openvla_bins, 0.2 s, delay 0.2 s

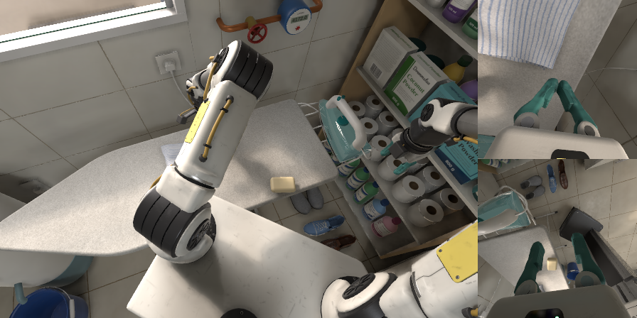R 412 4 681, 0 47 88, 34 83 -44, 44. L -109 -120 898, 0 47 88, -35 -83 44, 0. Camera 1682, 0 -47 -88

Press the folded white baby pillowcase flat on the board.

128 128 128 128 128 128 154 135 139 131 128 128 128 0
